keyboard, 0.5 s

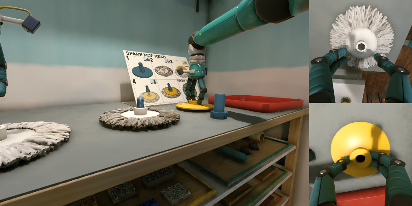R 170 76 617, 0 100 0, -25 0 97, 44, tips 0 -32 145, 12 29 146, -12 29 146. L -282 12 245, -2 100 0, 55 2 -83, 64, tips 0 41 145, 12 -40 147, -12 -40 146. Base. Camera 112, 0 14 99, 100 0 0

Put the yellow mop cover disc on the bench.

R> f8 x15
